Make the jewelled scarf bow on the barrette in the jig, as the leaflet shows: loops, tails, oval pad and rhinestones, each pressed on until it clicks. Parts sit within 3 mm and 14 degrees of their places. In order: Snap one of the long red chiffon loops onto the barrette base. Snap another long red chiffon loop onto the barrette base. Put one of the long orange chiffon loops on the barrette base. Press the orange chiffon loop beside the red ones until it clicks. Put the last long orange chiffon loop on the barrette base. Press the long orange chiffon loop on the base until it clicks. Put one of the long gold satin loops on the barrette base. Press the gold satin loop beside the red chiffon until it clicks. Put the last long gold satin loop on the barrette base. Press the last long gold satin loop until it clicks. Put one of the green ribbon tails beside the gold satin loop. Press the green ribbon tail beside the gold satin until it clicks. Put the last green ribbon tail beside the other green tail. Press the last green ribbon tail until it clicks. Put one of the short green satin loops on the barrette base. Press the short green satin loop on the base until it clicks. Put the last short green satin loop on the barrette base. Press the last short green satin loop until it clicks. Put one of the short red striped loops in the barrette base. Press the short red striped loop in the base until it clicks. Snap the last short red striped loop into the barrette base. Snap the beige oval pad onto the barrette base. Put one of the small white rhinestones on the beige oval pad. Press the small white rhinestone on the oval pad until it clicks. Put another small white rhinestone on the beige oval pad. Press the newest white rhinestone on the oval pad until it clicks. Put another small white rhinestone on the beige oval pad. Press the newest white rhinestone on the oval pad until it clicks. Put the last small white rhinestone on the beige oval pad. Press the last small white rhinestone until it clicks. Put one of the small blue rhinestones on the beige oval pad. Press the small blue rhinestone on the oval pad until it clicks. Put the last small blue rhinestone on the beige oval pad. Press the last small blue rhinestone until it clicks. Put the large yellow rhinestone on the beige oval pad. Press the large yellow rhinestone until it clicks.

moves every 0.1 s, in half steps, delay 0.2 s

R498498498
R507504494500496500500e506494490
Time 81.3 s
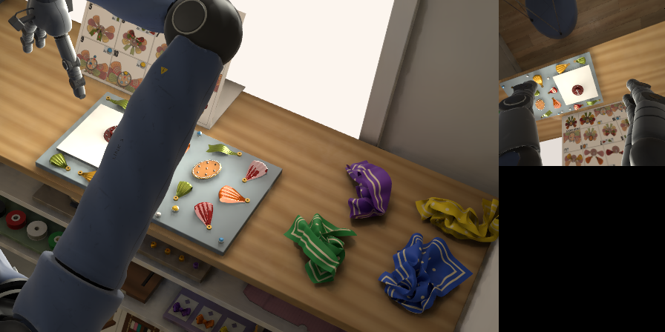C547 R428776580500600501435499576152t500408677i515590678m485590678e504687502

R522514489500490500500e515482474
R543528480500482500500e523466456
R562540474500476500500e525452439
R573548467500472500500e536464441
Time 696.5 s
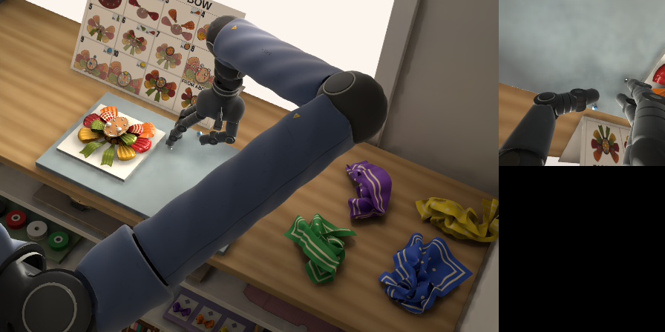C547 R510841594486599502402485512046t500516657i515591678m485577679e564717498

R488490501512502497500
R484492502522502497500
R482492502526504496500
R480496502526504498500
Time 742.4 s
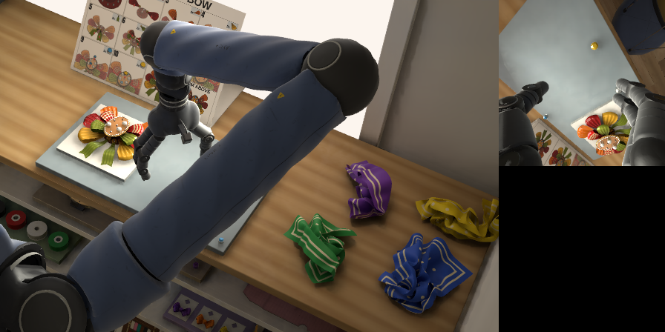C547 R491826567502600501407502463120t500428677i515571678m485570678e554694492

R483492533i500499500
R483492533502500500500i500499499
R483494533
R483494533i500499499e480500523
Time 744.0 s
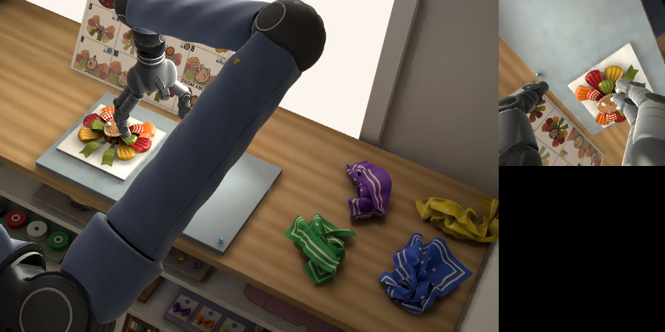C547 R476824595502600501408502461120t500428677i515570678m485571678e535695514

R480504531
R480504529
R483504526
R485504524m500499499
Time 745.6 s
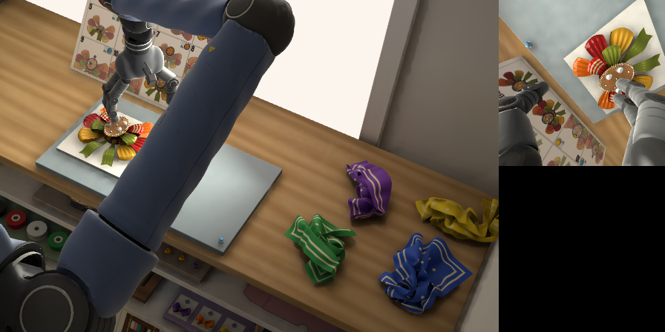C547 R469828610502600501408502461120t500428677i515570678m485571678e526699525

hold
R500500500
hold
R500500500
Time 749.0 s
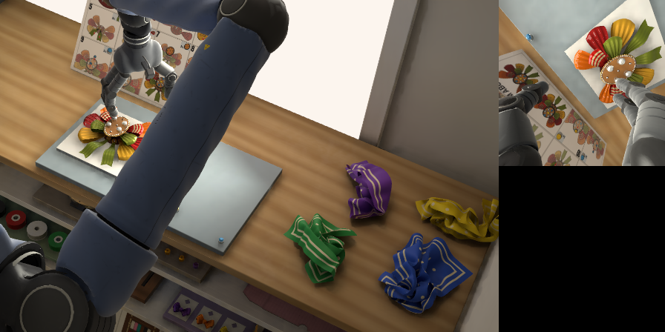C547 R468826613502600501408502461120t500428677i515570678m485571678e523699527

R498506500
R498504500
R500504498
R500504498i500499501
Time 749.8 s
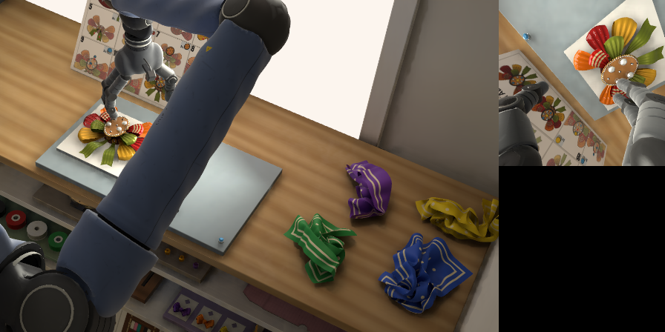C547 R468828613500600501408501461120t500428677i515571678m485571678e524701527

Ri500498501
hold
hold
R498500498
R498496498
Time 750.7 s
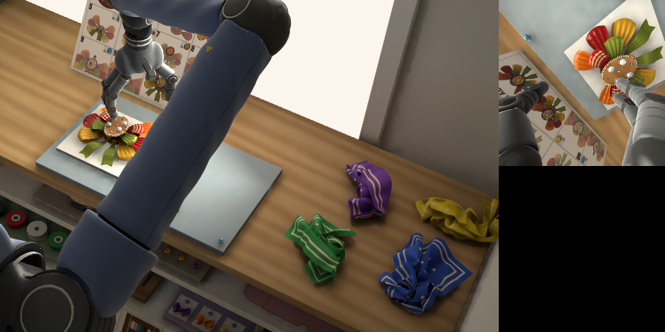C547 R468827613501600501408501461119t500428677i515570678m485571678e524700527

R523478495500504500500
R533480493500510500500
R543484490500516498500
R550486487500520498500
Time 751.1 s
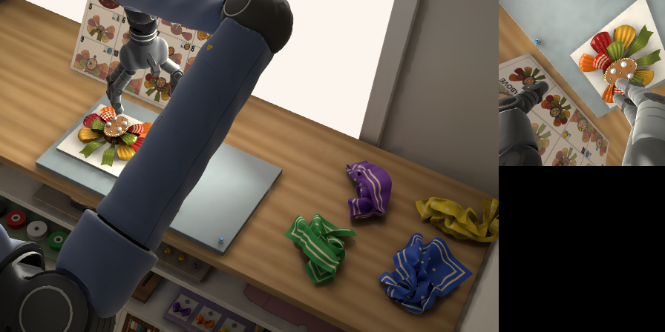C547 R473823612501600501407502464120t500428677i515570679m485571678e526697523

R552490484500524500500
R553494482500526500500
R551498480500528500500e532508478
R551498480500530498500
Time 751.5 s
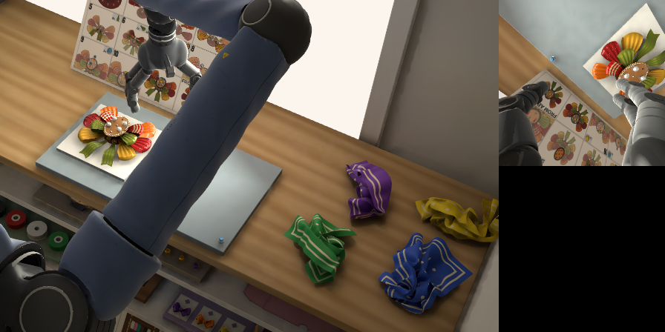C547 R485821609502600501402502480120t500428677i515570678m485571678e534698518

R551498480500532498500
R551502478500534500500
R551506478500534500500
R546508477500534500500
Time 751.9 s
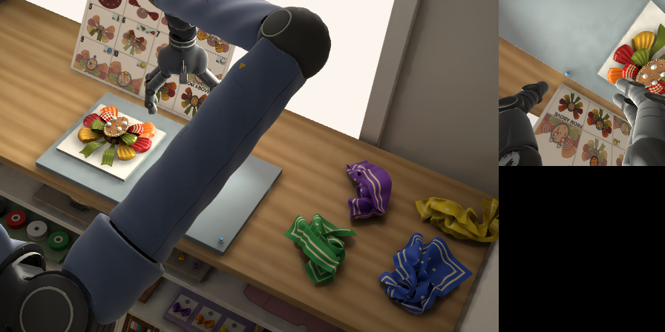C547 R496821605502600501400502504120t500428677i515570678m485571678e542700512

R542508478498532498500e529514483
R543512480498532498500
R541514481500530500500
R541518481500528500500
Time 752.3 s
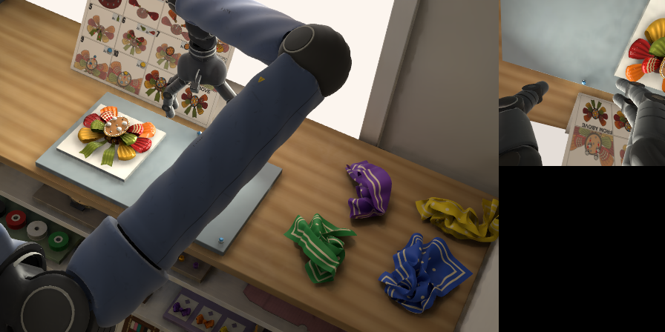C547 R507824601502600500404502529120t500428677i515570678m485571678e549703507

R539522483500526500500e526522486
R532528487500522498500
R523530491500518498500
R515530493500514500500
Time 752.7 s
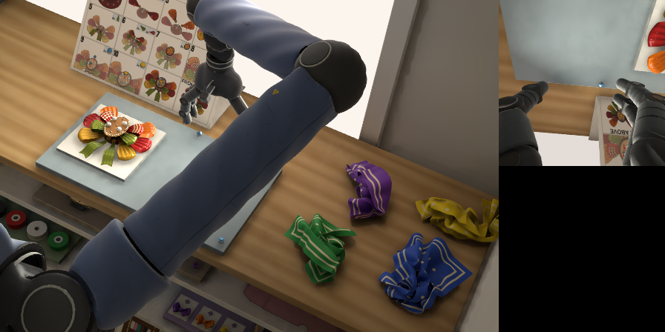C547 R515829597502600499412502547120t500428677i515570678m485571678e555707503

R509526496500508500500
R505520497
R502512498
R498506498
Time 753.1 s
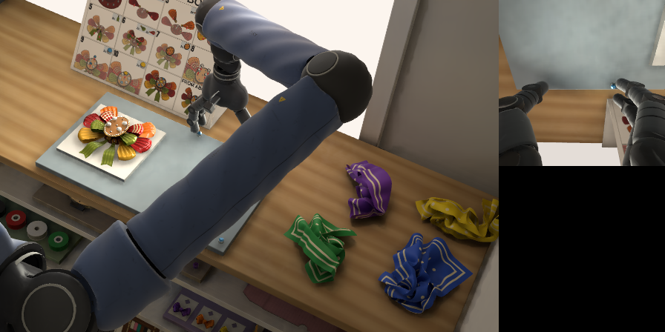C547 R518835596502600499415502553120t500428677i515570678m485571678e558712503

R498502498
hold
hold
hold
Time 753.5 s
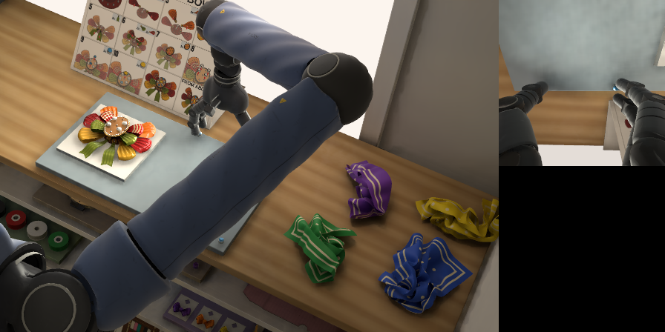C547 R518837596502600499415502553120t500428677i515570678m485571678e558712503

hold
R498500498
R498502498
R500506500
R500506500
R498506498
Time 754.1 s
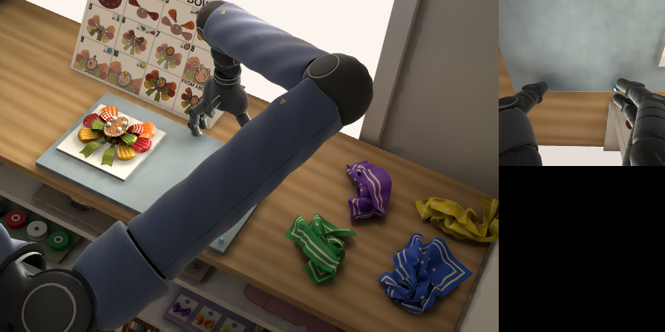C547 R519838596502600499415502553120t500428677i515570678m485571678e558713504

R498504498
hold
R498498498
hold
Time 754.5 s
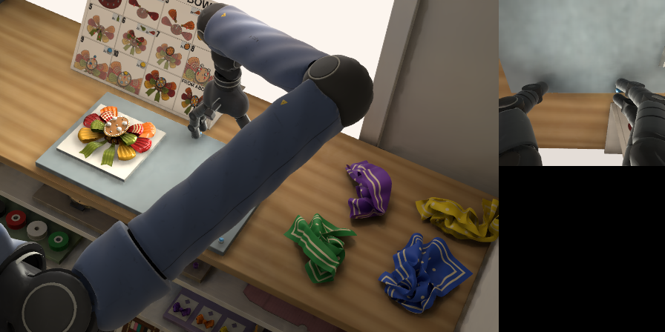C547 R519839596502600499415502553120t500428677i515570678m485571678e559714504

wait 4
R498500500
R498502500
R498504500
R498504498
hold
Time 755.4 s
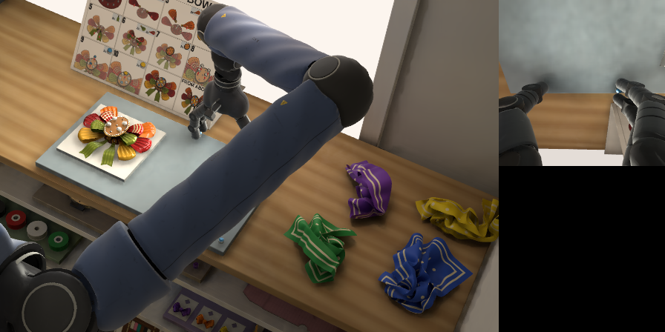C547 R519840596502600499415502553120t500428677i515570678m485571678e559715504

R498504498m500500501
hold
R498506498
hold
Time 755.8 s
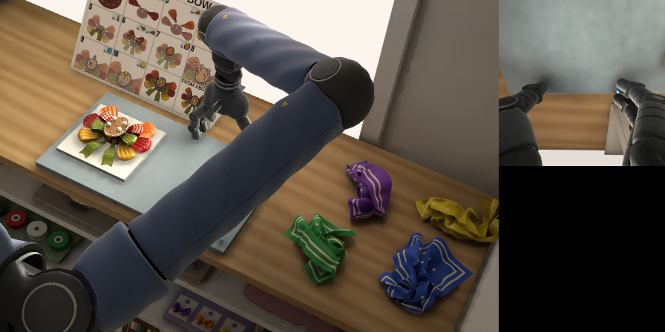C547 R519840596501600499415501553120t500428677i515570678m485571678e560715504

hold
Rm500499500
Ri500500499
hold
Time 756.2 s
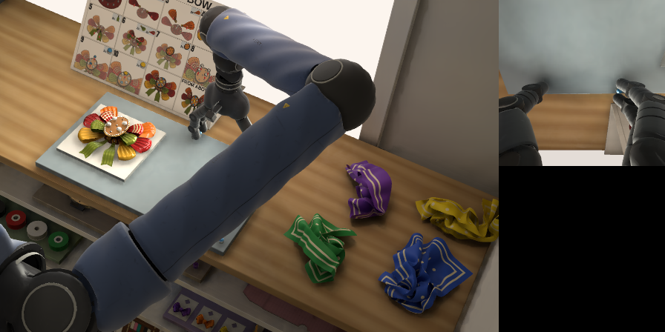C547 R519841596500600500415500553120t500428677i515570678m485571678e560715503

hold
R498500498
R498496498i500500501e490494508
R496494499
R496492499i500500501
R498490498
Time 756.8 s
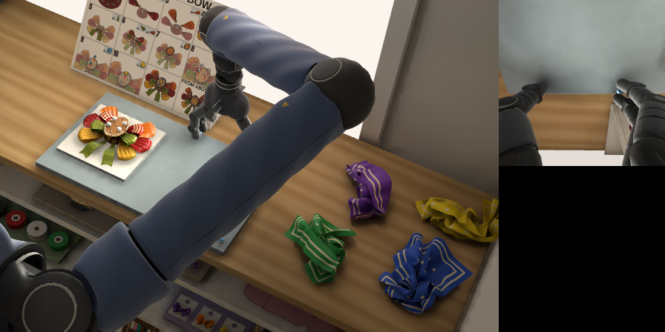C547 R519840596501600499415501553120t500428677i515571678m485571678e559714504

R498490498
hold
hold
hold
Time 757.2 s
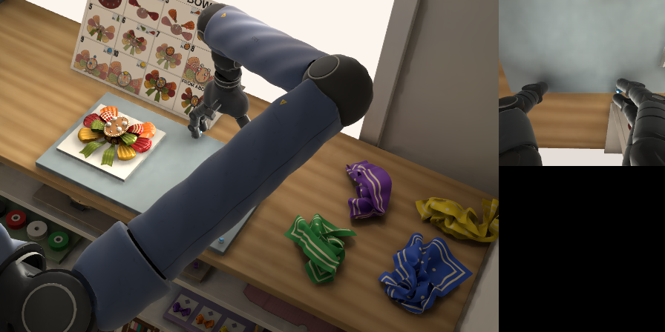C547 R519839596502600499415502553120t500428677i515571678m485570678e558713504

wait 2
R498496498
R498494498
R496490499
R494486499
R492484500i500499499
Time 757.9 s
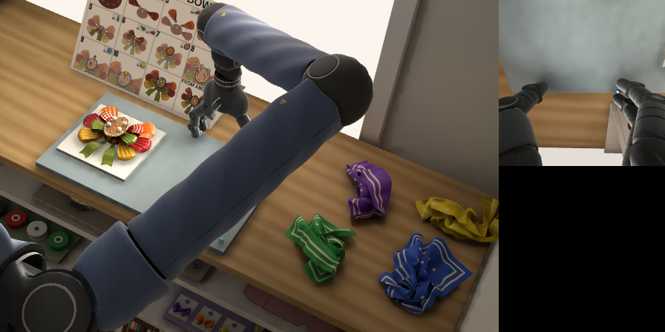C547 R519838596502600499415502553120t500428677i515571678m485570678e558713504

R489482498
R485478499
R482476500
R479476498i500501500
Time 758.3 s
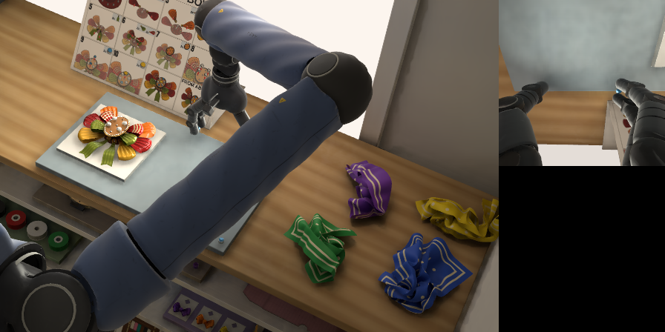C547 R517835596502600499415502553119t500428677i515570677m485570678e558711503

R477476499
R473476500i500501501e489486505
R471476498
R470480496
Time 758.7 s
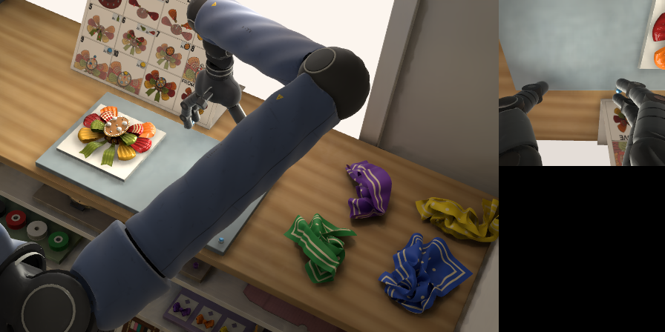C547 R513830596502600499415502553120t500428677i515571678m485570678e556708504

R471484498
R471486500
R471486500
R469488499
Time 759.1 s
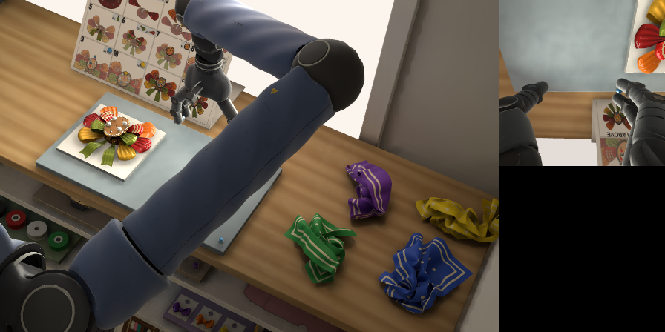C547 R507827596502600499415502553120t500428677i515571678m485570678e553706505

R467488497i500499500
R465490498
R465490500m500501500
R465492500e486496511
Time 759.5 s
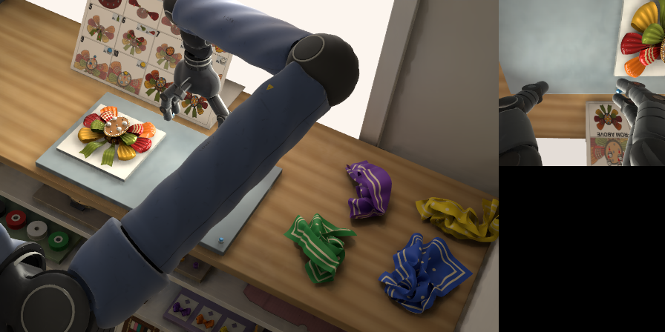C547 R500825596502600499415502553120t500428677i515571678m485570678e551705507

R467492497
R467492497
R465492498
R465494500
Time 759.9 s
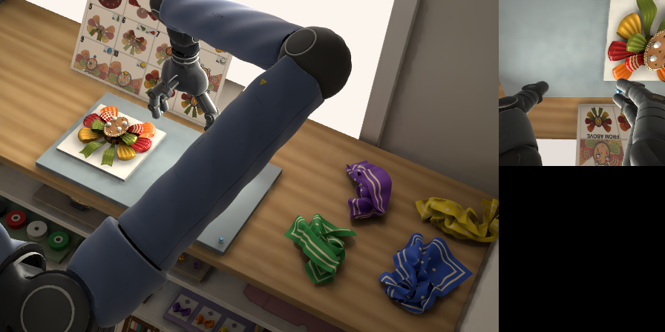C547 R493824595502600499415502553120t500428677i515570678m485571678e548704509

R465496500
R467496499
R467498499
R467498497
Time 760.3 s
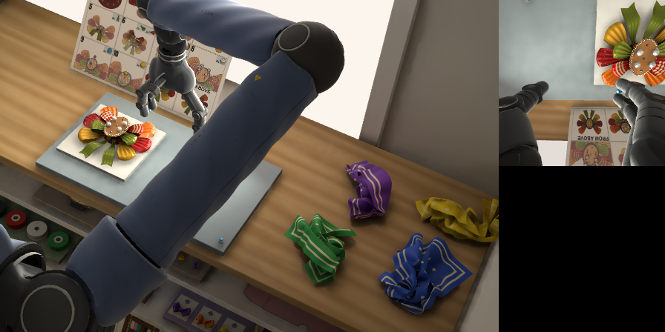C547 R487823596502600499415502553120t500428677i515570678m485571678e545704512

R467500497m500499500e487500513
R467502499i500500499
R469504499
R471504498
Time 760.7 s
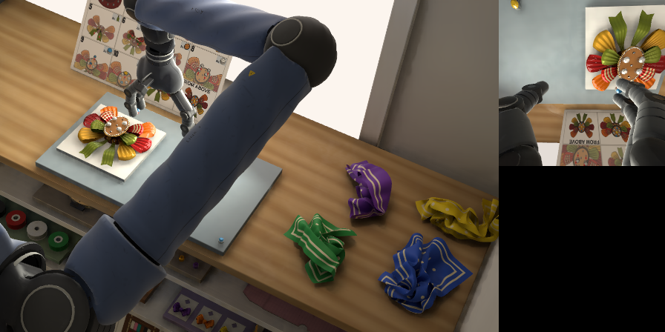C547 R480824595502600499415502553119t500428677i515570678m485570678e542703515

R473506498
R475508499
R479508498
R485506497i500500501m500500499
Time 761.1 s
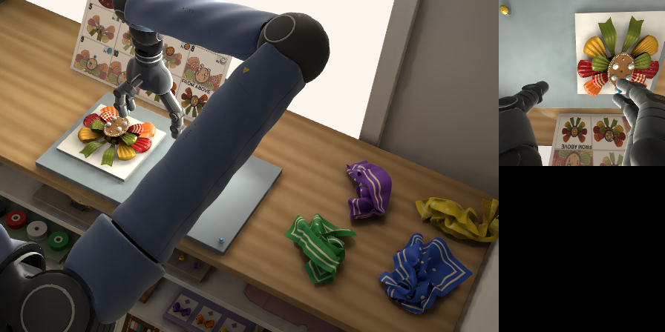C547 R474826595502600499415502553119t500428677i515570677m485570678e540704518

R489506498
R493504497m500501500
R496502499
hold
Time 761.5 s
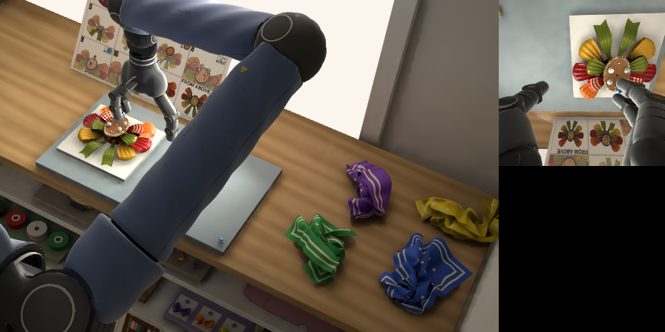C547 R472827595502600499415502553119t500428677i515571678m485570677e539706519

hold
hold
R497498497
R499500496
R499500496
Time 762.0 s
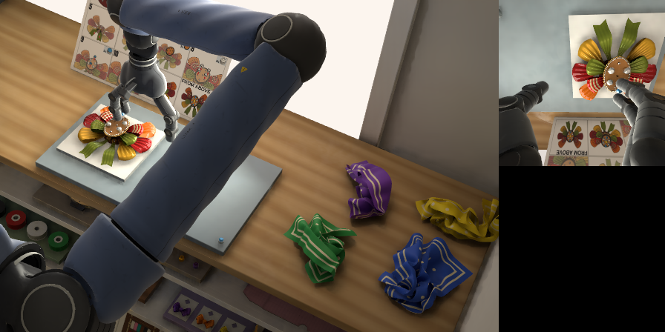C547 R472828595502600499415502553120t500428677i515571678m485571678e539706519

R499500496
R498500498
R498502498
R498500500m500499500
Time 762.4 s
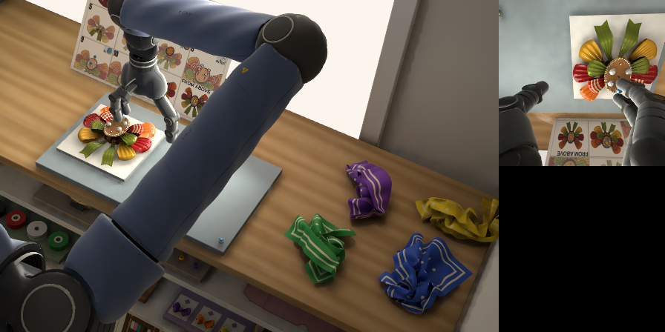C547 R473828594502600499415502553120t500428677i515571678m485571678e540706519

hold
hold
hold
hold
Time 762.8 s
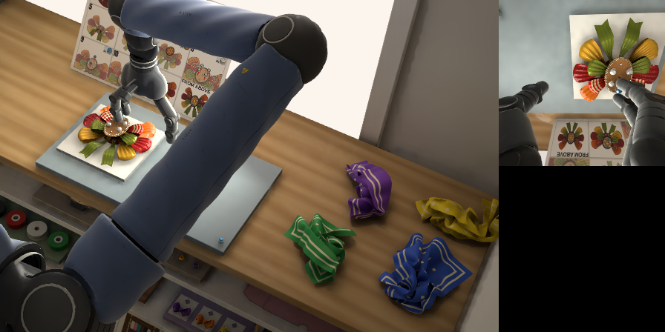C547 R473828595502600499415502553120t500428677i515571678m485570678e540706519

hold
hold
R496498499
R496500501
Ri500500499m500500501
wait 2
